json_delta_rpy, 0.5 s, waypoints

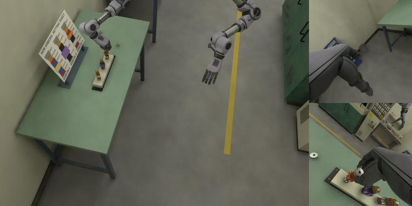R 463 -343 169, 0 0 -100, -33 94 0, 22, tips 16 27 124, 22 64 125, 5 64 125, -12 43 56, -28 40 50. L 408 432 305, 0 0 -100, -100 0 0, 96, tips 15 12 123, 26 -105 124, 5 -106 125, -16 -106 122, -40 -102 103. Base. Camera 1473 570 1677, -45 -21 -87, -48 88 3

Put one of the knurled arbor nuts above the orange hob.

{"right": {"position": {"x": 0.7, "y": -0.2, "z": -2.1}, "rotation": {"roll": 0.0, "pitch": -0.3, "yaw": -51.0}, "grip": 0.08, "thumb": {"thumb_x": 1.4, "thumb_y": 16.2, "thumb_z": -4.4}, "index": {"index_x": -1.0, "index_y": -8.6, "index_z": -2.2}, "middle": {"middle_x": 0.0, "middle_y": -8.2, "middle_z": -2.9}, "ring": {"ring_x": 0.1, "ring_y": -0.4, "ring_z": 0.0}, "little": {"little_x": 0.0, "little_y": 0.0, "little_z": -0.1}}, "left": {"position": {"x": -0.2, "y": -0.3, "z": -0.1}}}
